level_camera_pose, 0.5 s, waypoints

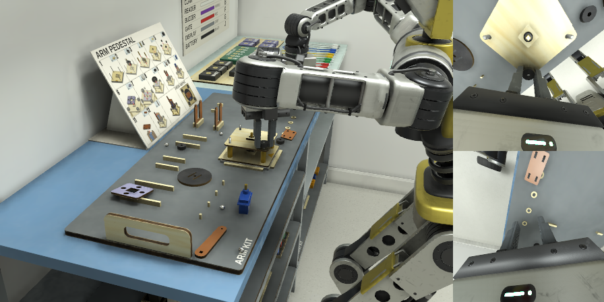R 206 484 1368, 0 100 0, -98 0 -21, 38. L 99 507 1084, 0 100 0, 97 0 22, 23. Base. Camera 588, 0 44 90, 100 -1 0
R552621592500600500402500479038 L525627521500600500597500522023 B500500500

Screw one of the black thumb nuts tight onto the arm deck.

L525627521500600500575500566038
